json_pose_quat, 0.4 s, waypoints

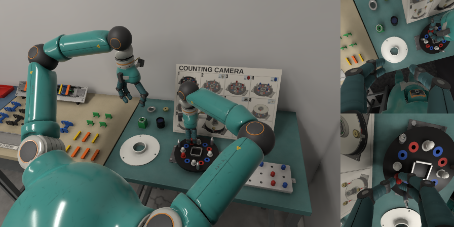R 520 -28 56, 1 -1 -100, -85 -53 0, 3, tips 0 -11 144, 12 10 146, -12 9 146. L 416 141 261, 0 0 -100, 0 -100 0, 52, tips 0 35 146, 12 -34 147, -12 -34 147. Base. Camera -59 -406 789, 59 48 -65, 57 -82 -9
{"right": {"position": [0.520, -0.028, 0.056], "rotation": [0.001, 0.876, -0.482, 0.004], "gripper": 0.003, "thumb": [0.000, -0.011, 0.144], "index": [0.012, 0.010, 0.146], "middle": [-0.012, 0.009, 0.146]}, "left": {"position": [0.416, 0.141, 0.261], "rotation": [0.000, 1.000, 0.000, 0.000], "gripper": 0.052, "thumb": [0.000, 0.035, 0.146], "index": [0.012, -0.034, 0.147], "middle": [-0.012, -0.034, 0.147]}, "base": [0.000, 0.000, 0.000]}

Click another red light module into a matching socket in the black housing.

{"right": {"position": [0.519, -0.028, 0.041], "gripper": 0.000, "thumb": [0.000, 0.005, 0.137], "index": [0.012, -0.004, 0.140], "middle": [-0.012, -0.004, 0.140]}}
